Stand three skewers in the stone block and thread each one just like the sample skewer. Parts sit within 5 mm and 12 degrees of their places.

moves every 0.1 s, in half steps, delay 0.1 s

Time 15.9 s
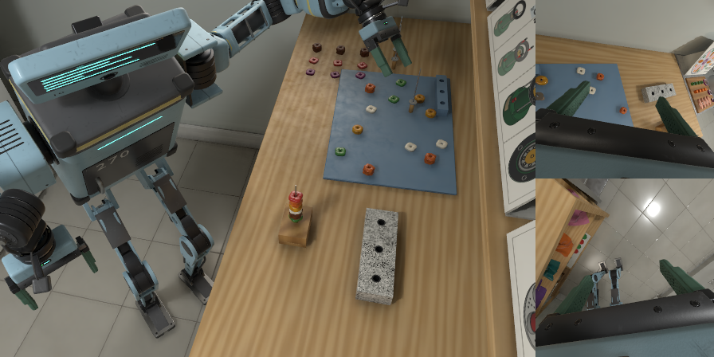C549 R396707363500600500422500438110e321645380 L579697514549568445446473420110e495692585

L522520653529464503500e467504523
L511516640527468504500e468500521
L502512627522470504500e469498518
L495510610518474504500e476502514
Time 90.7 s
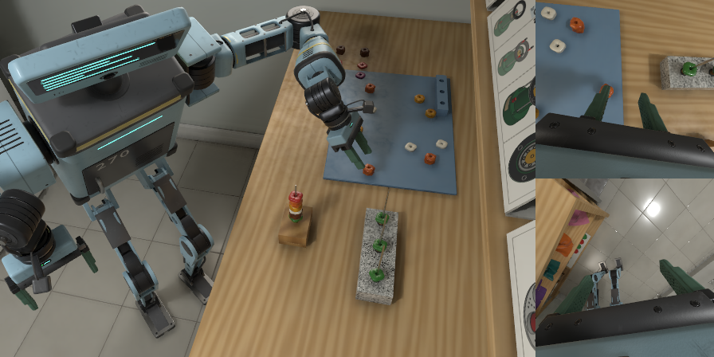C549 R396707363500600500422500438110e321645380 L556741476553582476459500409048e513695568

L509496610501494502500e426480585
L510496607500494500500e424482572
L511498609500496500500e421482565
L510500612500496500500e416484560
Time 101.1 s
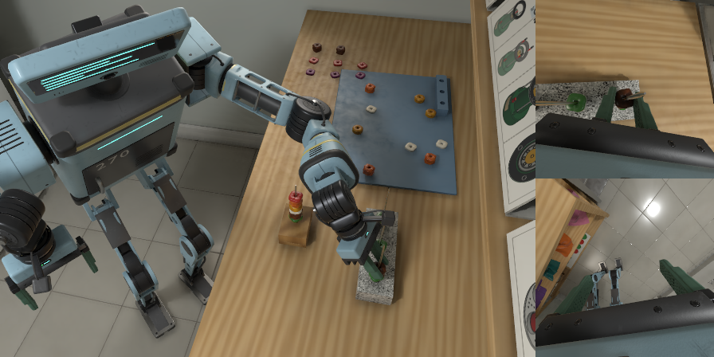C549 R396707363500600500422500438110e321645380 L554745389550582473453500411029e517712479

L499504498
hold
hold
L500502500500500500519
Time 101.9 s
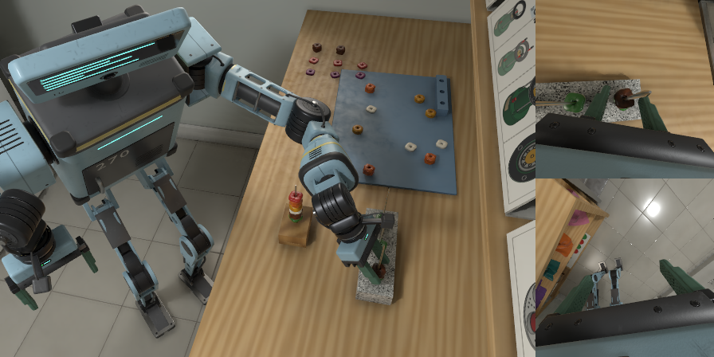C549 R396707363500600500422500438110e321645380 L554746389551582473454500411048e517713479

L485488510
L474476524
L464464543
L463454564
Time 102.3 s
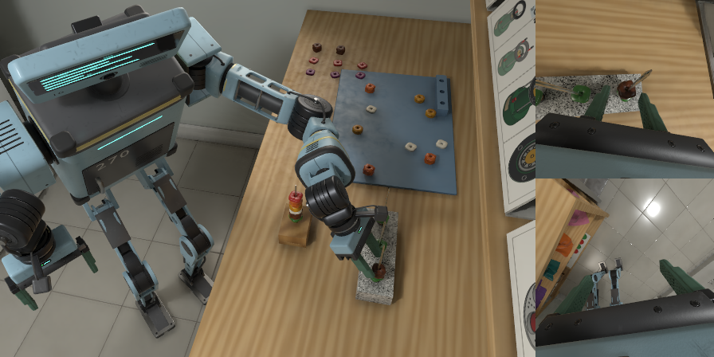C549 R396707363500600500422500438110e321645380 L548741394551582473453500412048e520713484

L469450581
L479448591
L489448598
L494450599e521476581
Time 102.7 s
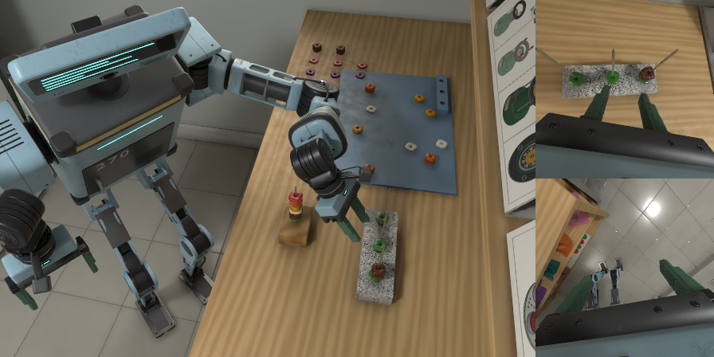C549 R396707363500600500422500438110e321645380 L543731410551582473453500412048e525711496

L498452602e518474588
L499458604
L498464606
L498472606
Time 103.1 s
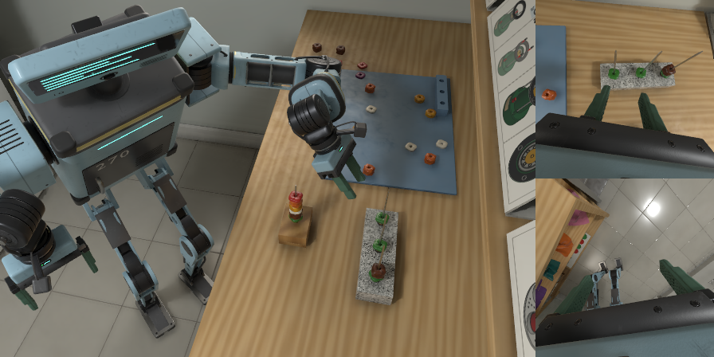C549 R396707363500600500422500438110e321645380 L543720435551582473453500412048e529706520

L502476606
L506478605
L504478606
L502476605
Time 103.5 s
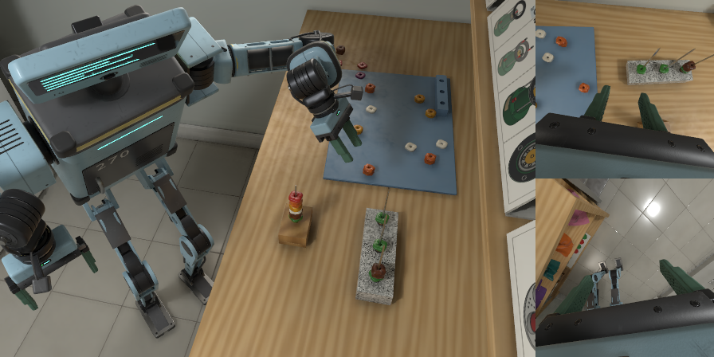C549 R396707363500600500422500438110e321645380 L544715458551582473453500411048e525701544

L502476606
L504478610
L504482610
L506486609
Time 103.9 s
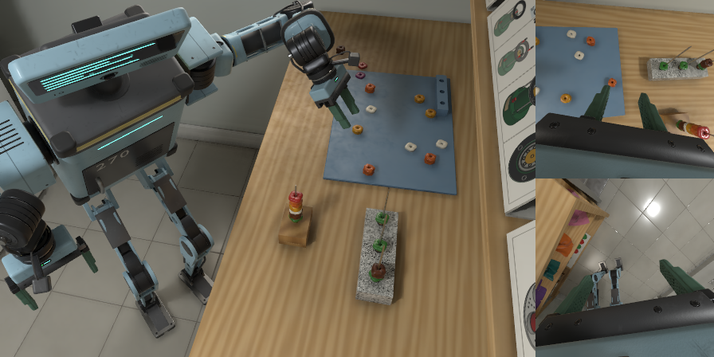C549 R396707363500600500422500438110e321645380 L545710482551582473453500411048e511691570

L510486607e402462595
L510486607e402480581
L508486608
L509486610
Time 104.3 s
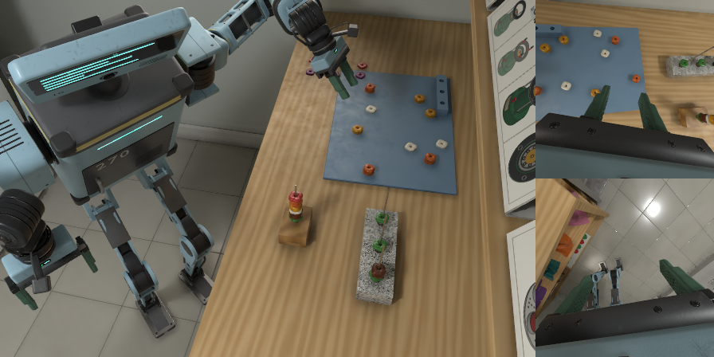C549 R396707363500600500422500438110e321645380 L546707506551582473453500412048e489685589

L511488614
L510492612
L508494608e429516527
L508496608e438524523
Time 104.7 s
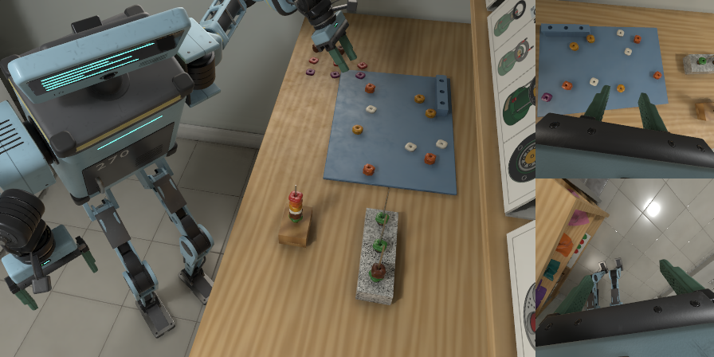C549 R396707363500600500422500438110e321645380 L548705528551582473453500412048e474685596

L509500610e444522517
L510502612e448516513
L511502609e462518508
L511504606e471518506
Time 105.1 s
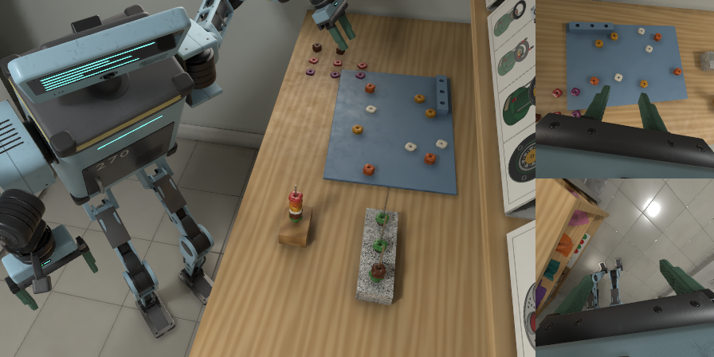C549 R396707363500600500422500438110e321645380 L551705555551582473453500412048e459691601

L510510607e479516504
L509514610e479518504
L506514614e487516502
L506520614
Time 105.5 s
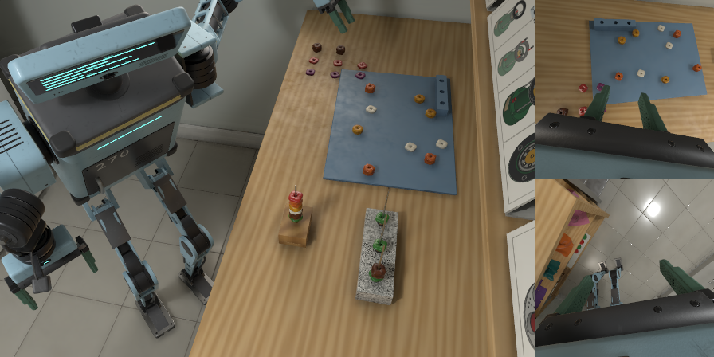C549 R396707363500600500422500438110e321645380 L553708579551582473453500412048e455695601

L507526606
L509534601
L509540597
L510552594
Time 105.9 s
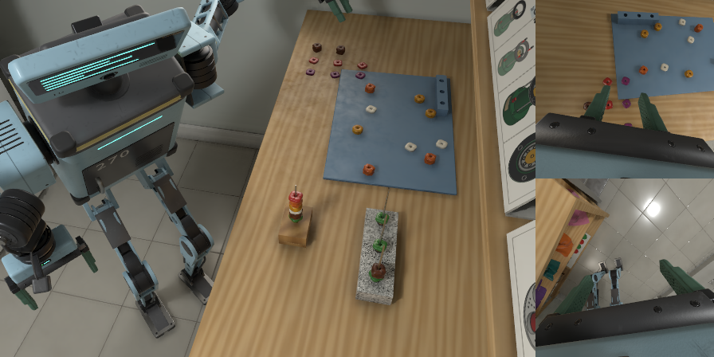C549 R396707363500600500422500438110e321645380 L554714599550582473453499412048e456697601

L508562590
L505576576e518532495
L503592559e515544495
L505596536e509544495
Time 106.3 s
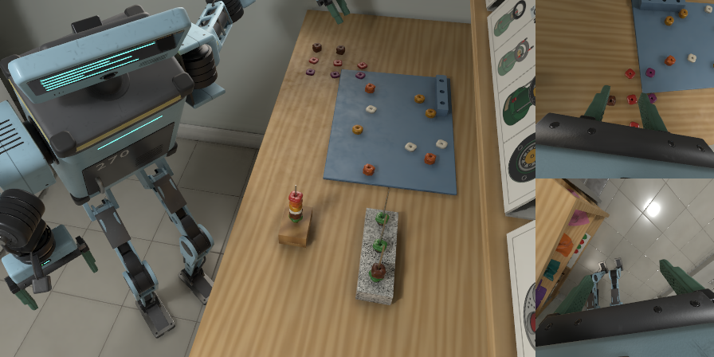C549 R396707363500600500422500438110e321645380 L556732619551582473453500412048e461704600

L503590519e504542494
L503576510
L505558504
L503538501
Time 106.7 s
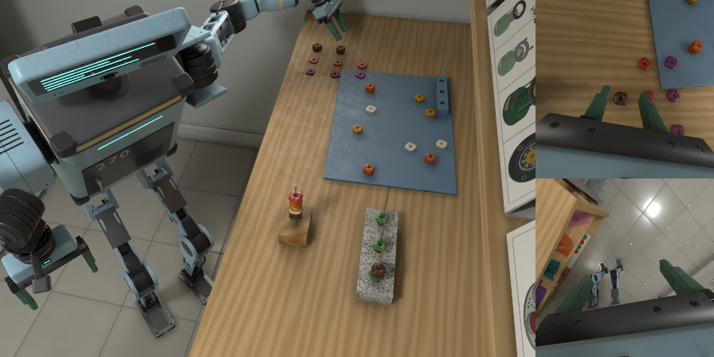C549 R396707363500600500422500438110e321645380 L556749621551582473453500412048e462712599

hold
hold
hold
L500500500
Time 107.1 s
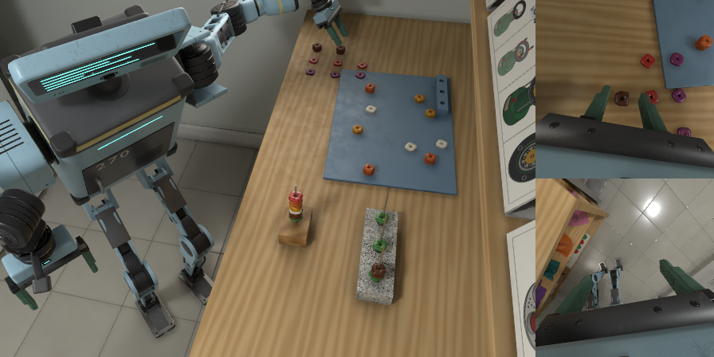C549 R396707363500600500422500438110e321645380 L557751621551582473453500411048e462713599

L500504500
L500524500
L499546498
L502548499
L502536499
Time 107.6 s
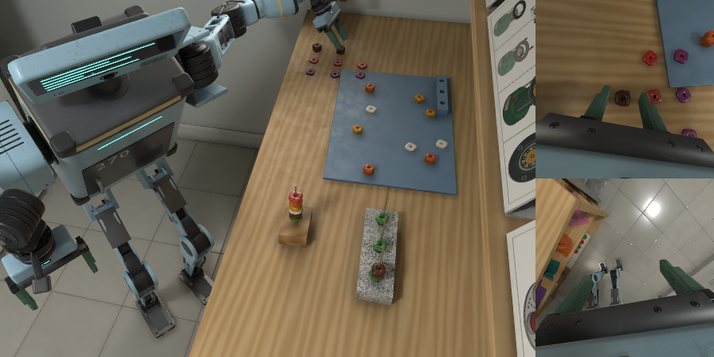C549 R396707363500600500422500438110e321645380 L556758621551582473454500411048e462716598

L502520499
L500512500
hold
hold
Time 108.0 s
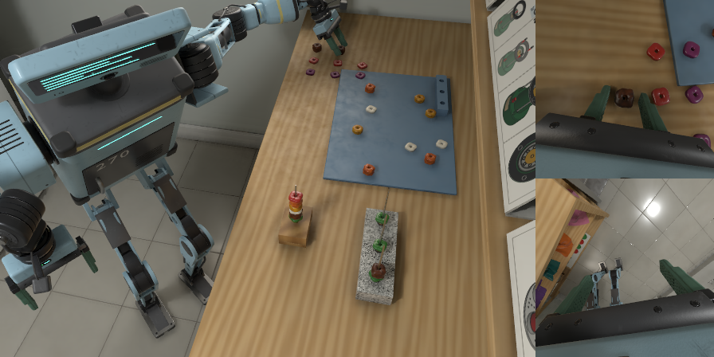C549 R396707363500600500422500438110e321645380 L557762621551582473453500411048e462717598

L500500500500500500474
hold
hold
hold
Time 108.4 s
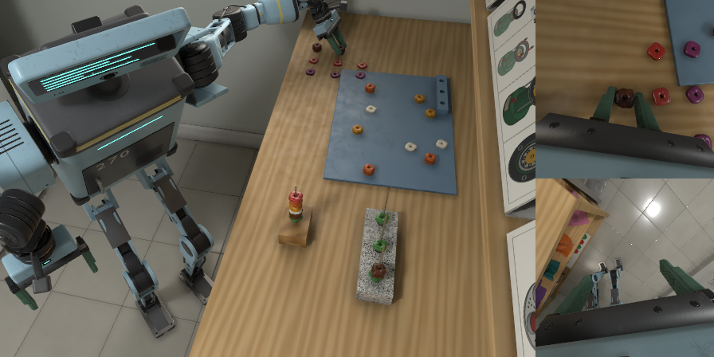C549 R396707363500600500422500438110e321645380 L557762621551582473453500411031e462717598

L500496500
L500484496
L500470487
L500458469e482492505
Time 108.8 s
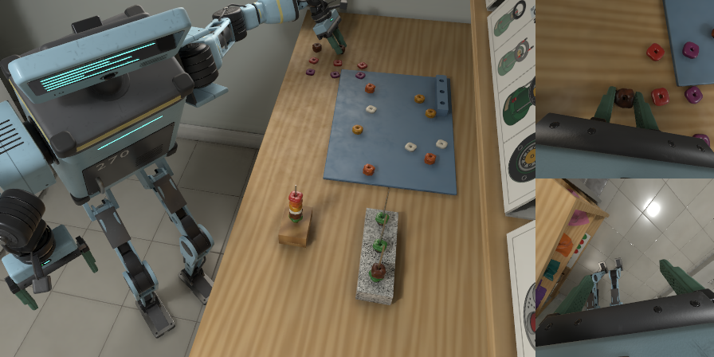C549 R396707363500600500422500438110e321645380 L557760620551582473454500411031e461716598

L499450449
L498448429
L498450416
L496454408e476486506
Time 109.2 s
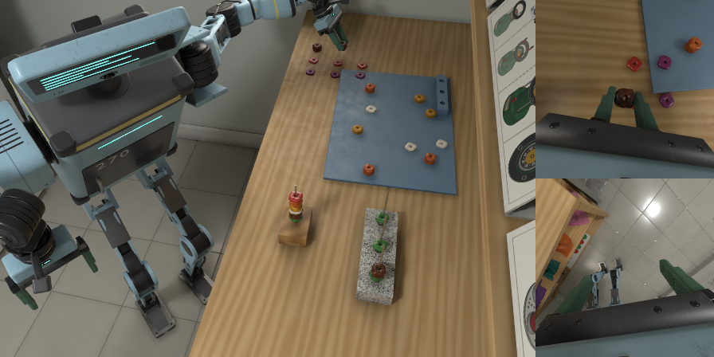C549 R396707363500600500422500438110e321645380 L556749608551582474454500411031e455712600

L495458402e479490504
L498464400e490490503
L502466394e505486502
L502470394e510484502
